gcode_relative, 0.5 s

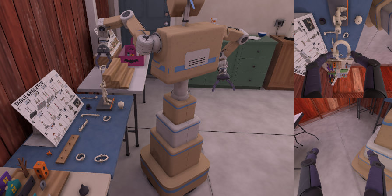R -112 -325 163, -65 56 -51, 74 62 -26, 126, tips 0 -74 146, 0 74 147. L 371 430 339, -40 26 -88, -54 -84 0, 43, tips 0 26 145, 0 -33 146. Base. Camera -928 819 881, 74 -43 -53, -51 -86 -1

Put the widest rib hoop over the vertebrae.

T2 G91 G1 X0.3 Y-0.1 Z-16.2 A0.0 B0.0 C0.0 S28.3
